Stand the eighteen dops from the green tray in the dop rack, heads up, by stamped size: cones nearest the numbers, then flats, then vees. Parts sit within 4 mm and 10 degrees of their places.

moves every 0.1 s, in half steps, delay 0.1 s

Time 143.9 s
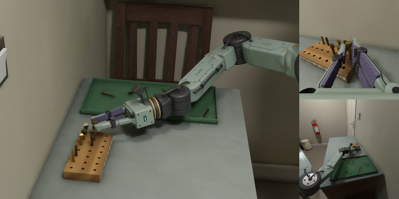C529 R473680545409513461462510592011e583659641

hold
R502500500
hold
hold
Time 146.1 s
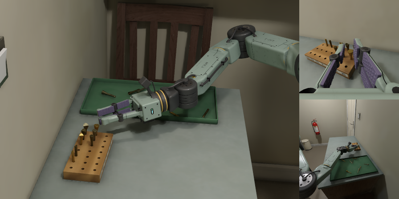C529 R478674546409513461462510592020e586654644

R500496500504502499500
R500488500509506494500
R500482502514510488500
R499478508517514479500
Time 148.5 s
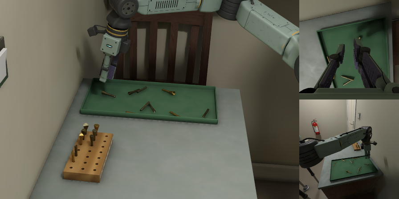C529 R473670607484599505531500595020e569616631

R497534533490520473500e461526472
R497550529492526479500e468528479
R499556518498522488500
R499550508501512496500
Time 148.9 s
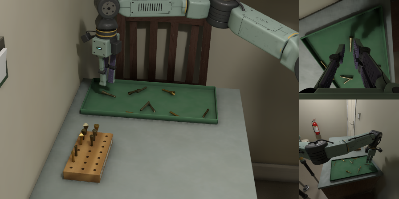C529 R473680612500600500546500589020e562622627

R500534500
hold
hold
hold
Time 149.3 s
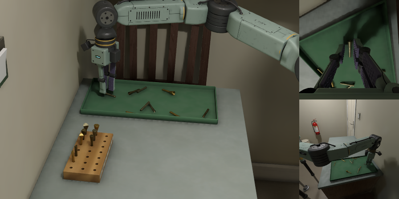C529 R473684612500600500547500588020e562625627

R500512500
R500522500
R502522500
R502512500
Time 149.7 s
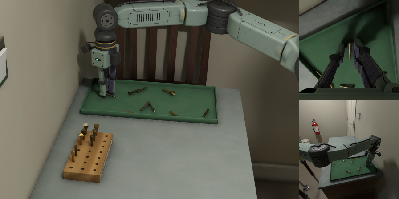C529 R473688612500600500547500588020e562626628

hold
R500502500
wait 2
R500502502500500500480
R501502504
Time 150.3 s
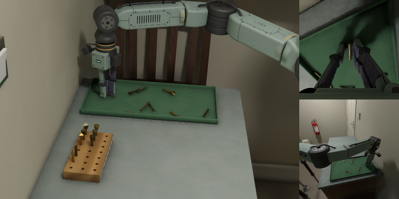C529 R473688612500600500547500588019e562627628

hold
hold
hold
R502476500
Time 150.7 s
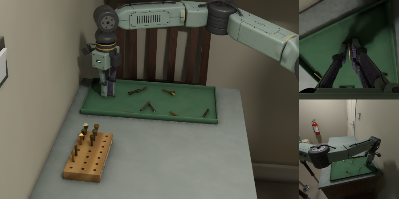C529 R473688613500600500547500588010e562627628

R502452498500498502500e504470497
R501432482503492508500e510456498
R502428465506490513500e517456503
R503438447511490520500e524456510
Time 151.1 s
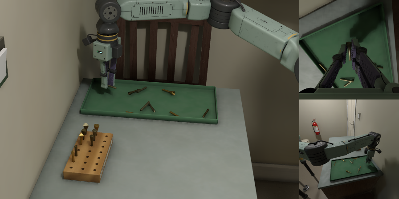C529 R473675609494600503543500590010e565619628

R506456436517490528500e529460514
R506472426517492532500e528464512
R507482420515492532500e521468505
R509492419515492532500e512482502
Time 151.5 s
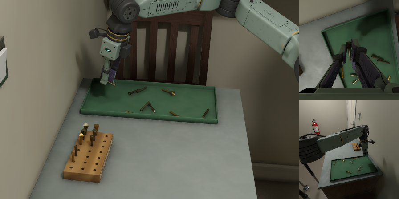C529 R475668594472595515538497593010e570611630

R511498419513492532500e503506504
R509498419513492532500e494508499
R509498417514492534500e488496488
R506498416512492535500e480490479
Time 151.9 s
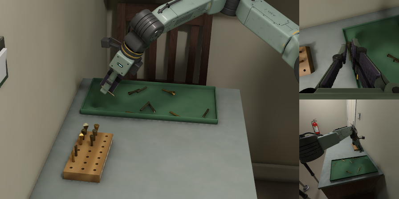C529 R477668576448583522533495594010e569611629

R504498416508492535500e475494474
R504496416508492535500
R507496418508492535500
R509496421506490536500
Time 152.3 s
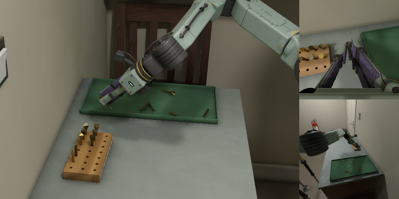C529 R478667558428565524529497596010e563610623

R510498425504490536500
R507500434502490536500
R506506438502488536500
R505514446500488536500
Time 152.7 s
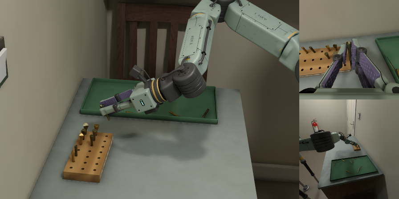C529 R480667543411542518521502598010e555614615

R505518457500488535500
R503520471500488535500e476532478
R504522485500490535500e481532483
R503522493498492527500
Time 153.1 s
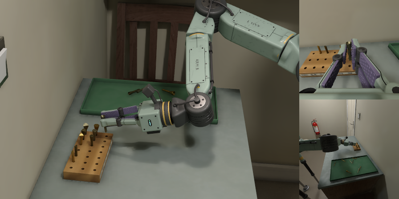C529 R480671536402518510512506599010e550621611

R502520498499496516500
R498518500
R498518500
R498514500
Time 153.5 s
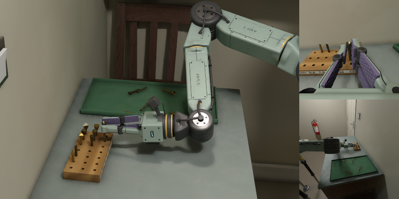C529 R480675536401510508509508599010e548625610

R500510500
hold
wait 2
R498502502
R499506504
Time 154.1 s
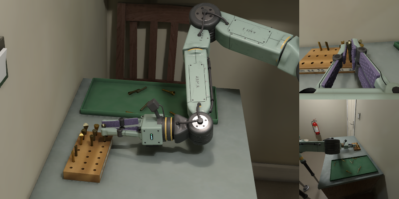C529 R480677536401511508509507599010e548626609

hold
hold
hold
R500504500
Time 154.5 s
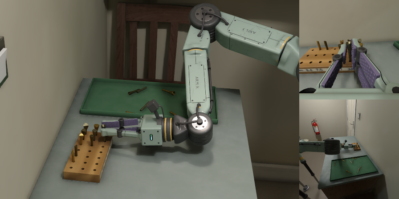C529 R480677536401511509509507599010e548627610

R500510500
hold
hold
R500504500500500498500
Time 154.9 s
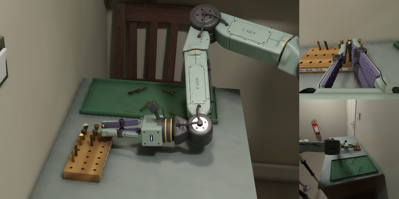C529 R480678536401509509509508599010e548627609

R502498500
hold
hold
hold
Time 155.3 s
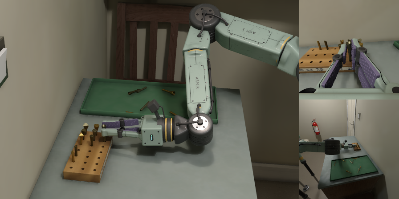C529 R481678536401510509509508599010e548627610

R500502500
R500506500
R500506500
hold
hold
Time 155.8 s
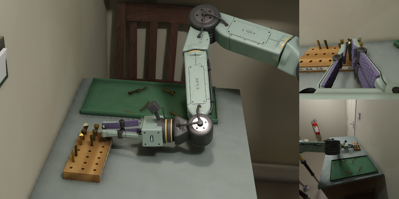C529 R481678536401510508509508599010e548628610

R500506502
R500512502
R500510500
hold
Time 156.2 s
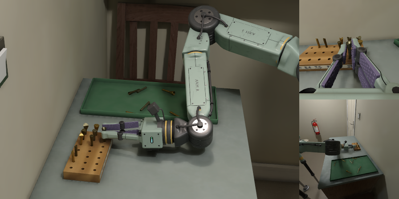C529 R481680536401510509509508599010e548629609

R500500500
hold
R500500500500500500514
R500500500500500500509
hold
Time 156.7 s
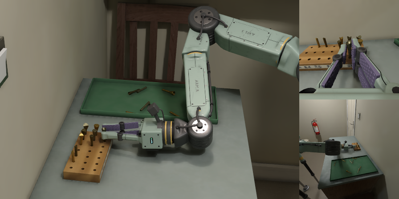C529 R481680536401510509509508599013e548629609

hold
hold
hold
R502500500
R512498498
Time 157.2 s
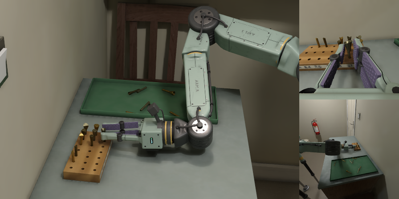C529 R481680536401510509509508599019e548629609

R524494498
R524476496
R519460495
R510470498
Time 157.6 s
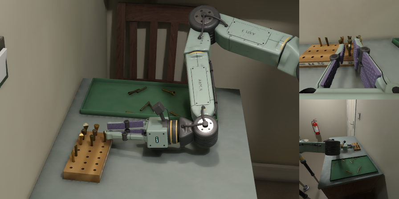C529 R485677536401510508509508599019e548626610

hold
hold
R500500498
hold
hold
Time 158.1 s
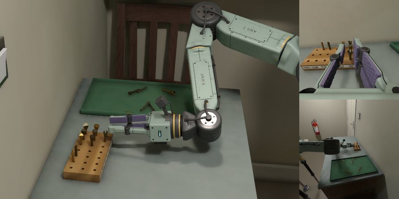C529 R486674536401510509509508599019e549625610

R500488500497498494503e508480509
R502474502494496487503
R503466506492494477500
R502472510489492469496
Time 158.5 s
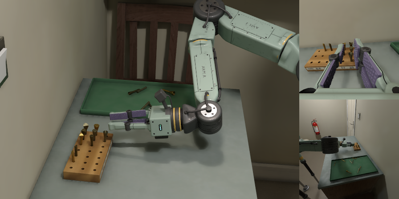C529 R486670536402520505508511599022e553620615

R503480516488492465500
R506488525488492465500
R506494536488492463500e567484562
R503500540486494466500e563508561
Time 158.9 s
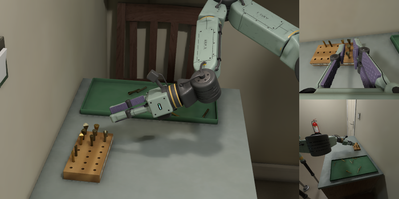C529 R487667541411545497506518598018e565613626

R501502532480502475500e544524547
R502500522473510484500e526528532
R501502516469516487500e516528522
R499502516469518487500
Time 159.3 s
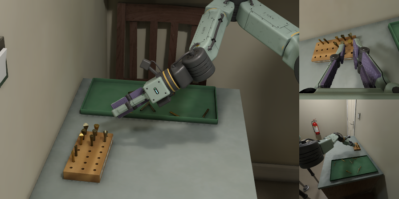C529 R487667547418557492515534593018e572618634

R501502516469518487500
R501500520469520487500
R501500518471520486500
R501502516471520486500
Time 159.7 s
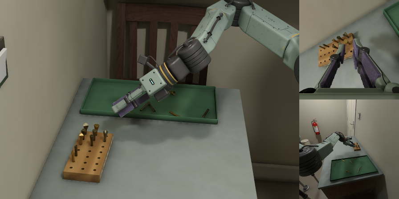C529 R488667550423563490532552579018e575624637

R503502516473522486500
R503500518473522486500
R501500518473522486500
R501502518473522484500
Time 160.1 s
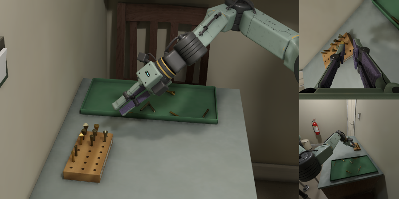C529 R488667554428568489549562561018e577629640

R501500520475524484500
R501500520477524485500
R501500520477524485500e507506505
R501502520477526485500
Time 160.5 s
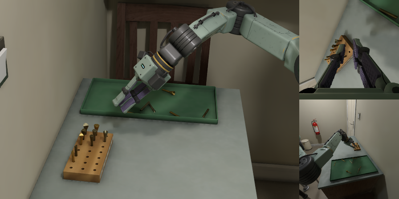C529 R488667558434574488566564539018e578632641

R501500520477526485500
R501500520477526485500
R502500522479526483500
R502500524481528483500
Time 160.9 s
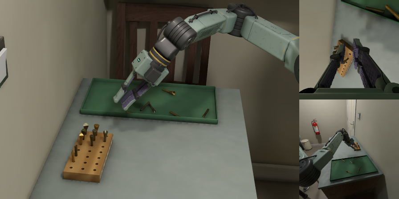C529 R489667563440579487578561514018e579635642

R502502524481528485500
R502500524481528485500
R502500524481528485500
R502500524483530485500e502498502
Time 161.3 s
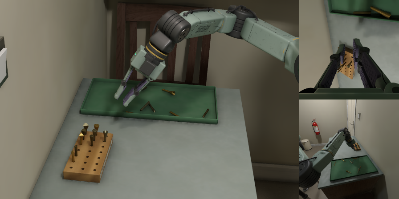C529 R489667568447584488585551488018e580637642

R502500522483530485500e500496500
R502498524483532485500e500496500
R502500522485532484500
R502502522487530484500
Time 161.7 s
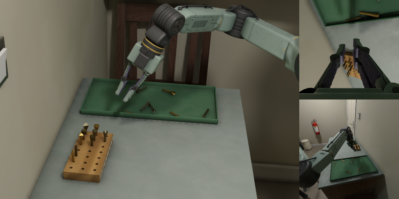C529 R490667573455588488584539463018e580636642

R502500522488532486500
R504500522488532486500
R504502524488532486500
R502504524490532486500e500492500
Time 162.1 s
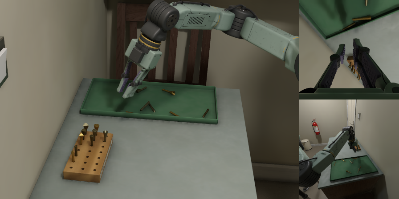C529 R490668578462592489576525440018e579636642

R502502524490534486500e497488496
R502500524491534485500e498490498
R502498524492534487500e498494498
R504496524492534487500e500488500
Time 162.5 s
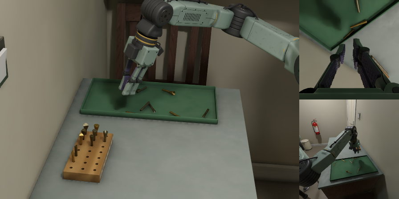C529 R491668583469595491561513421018e579634641

R504502524492534487500e502478500
R502502524494534487500e500474498
R502502524494536487500e497484496
R502498522494534489500
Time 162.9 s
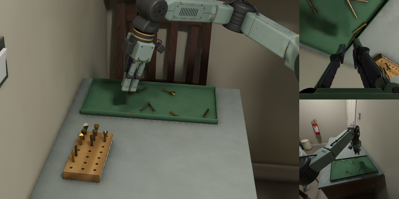C529 R492668588477597493539503408018e579630641

R502498524496536488500
R502498524496536488500
R502502522496536488500
R501502520498536490500
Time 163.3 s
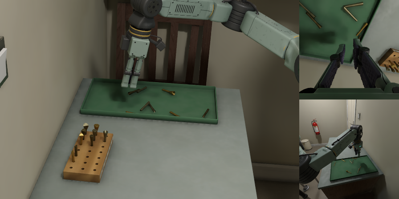C529 R492668593483598495513497401018e578629640

R503502520498536490500e497486496
R503502520498536490500
R504502522498536490500
R501502520498536490500
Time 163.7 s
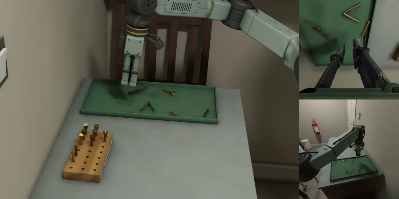C529 R493668598490599497485496401018e577627640

R503500518501536492500
R503500518501536492500
R501500520501536492500e497486496
R501500520501534494500
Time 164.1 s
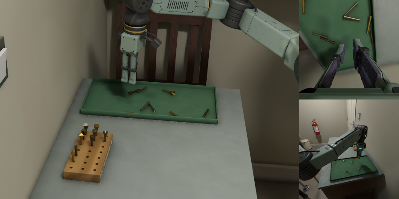C529 R493668602496600499459498409018e576625639

R500498512501522496500
hold
hold
hold
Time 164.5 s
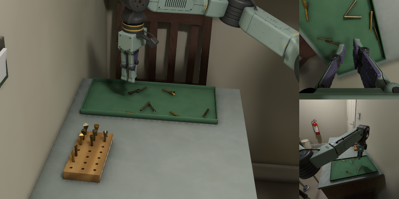C529 R493668603498600500450499413018e576624638

R501500508502516498500
R502500514501530496500
R503500516501536496500
R503500518501538496500
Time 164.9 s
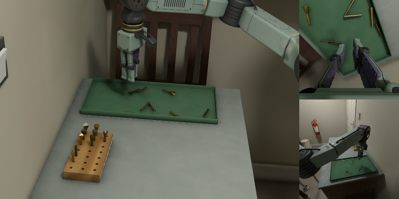C529 R494668606500600501436501424018e576624638

R501502518502538498500e502490500
R499504516502538500500
R500502514500538500500
R500504514500538500500
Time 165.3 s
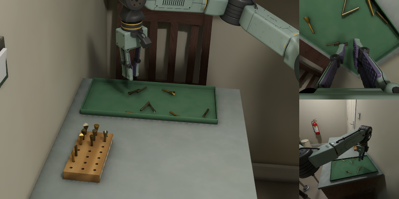C529 R494669609502600502416502445018e576623638

R500504514500538502500
R502506514502536502500
R502504512502536500500e509494503
R502506512500538500500e506492501
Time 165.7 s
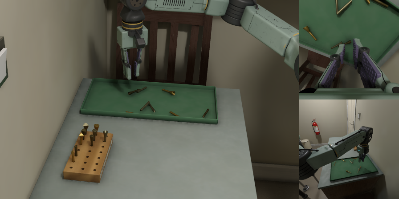C529 R494670612502600502405502470018e578623639

R502506512500538500500
R502506510500538502500
R502506510500538502500
R501510508500538500500
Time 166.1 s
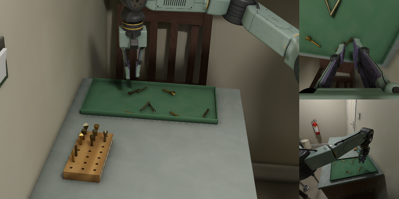C529 R494671614501600502400501498018e579623640

R499510508502538500500
R499510506502538500500e502496500
R499510506500536502500e502496502
R501510506500538502500e505498503
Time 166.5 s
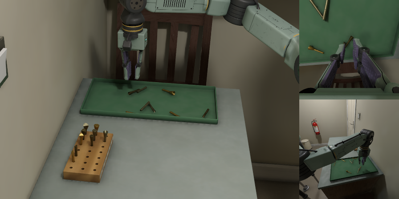C529 R494673616502600502404501527018e579623640

R501510504500538500500
R500512502500536500500
R498512500500536502500
R498512500502538502500
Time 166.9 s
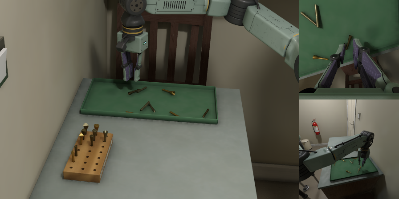C529 R494676616501600502415500552018e580624640

R500516500502536500500
R502524498500530500500
R500534498500518500500e503510504
R500538498e500510502
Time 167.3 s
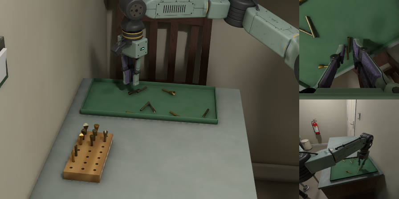C529 R494681616502600502428500569018e579625641

R500524498
hold
hold
hold
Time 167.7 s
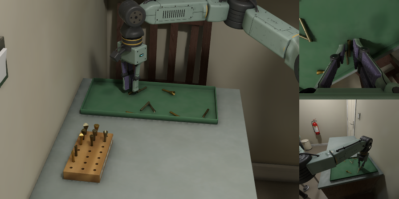C529 R494684616502600502428500569018e579626641

R500512500
R500524500
R500524500
R500514500
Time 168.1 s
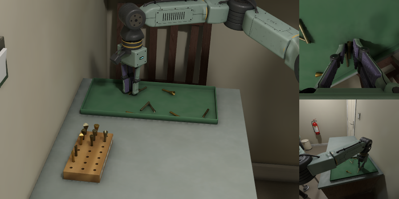C529 R494688616502600502428500569018e579628641

hold
R500502500
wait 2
R500502500500502500482
R500504500
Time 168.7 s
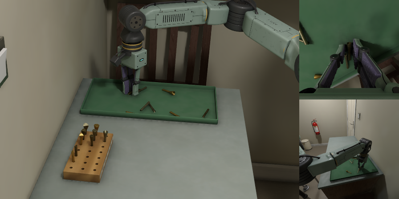C529 R494688616502600502428500569018e579629641

hold
hold
R500502500
hold
